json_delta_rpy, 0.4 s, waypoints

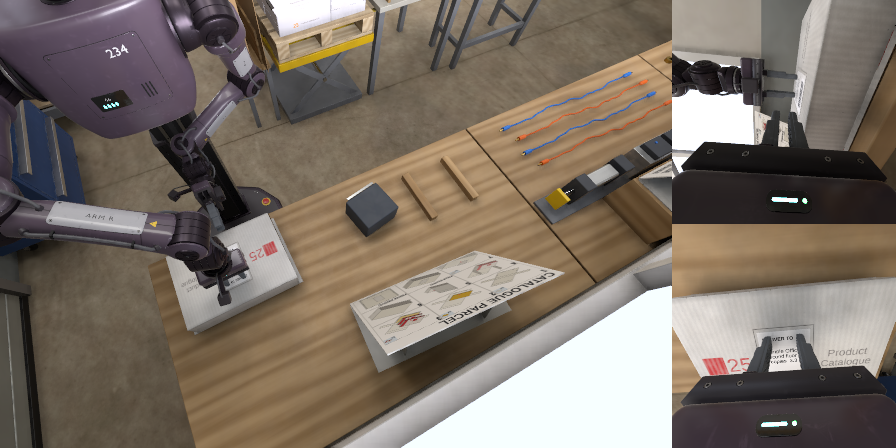R 498 12 86, -1 0 -100, 1 -100 0, 35. L 341 27 105, 100 0 0, 0 0 -100, 12. Base. Camera 803 160 908, -36 19 -91, 45 89 1

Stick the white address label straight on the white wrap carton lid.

{"right": {"position": {"x": -20.0, "y": -0.3, "z": 6.7}, "rotation": {"roll": 0.1, "pitch": -0.2, "yaw": 0.4}, "grip": 0.31}, "left": {"position": {"x": -0.6, "y": -0.2, "z": 0.3}, "rotation": {"roll": -0.1, "pitch": -0.3, "yaw": 0.2}}, "base": {"forward": 0.0, "left": 0.1, "turn_left": 0.0}}
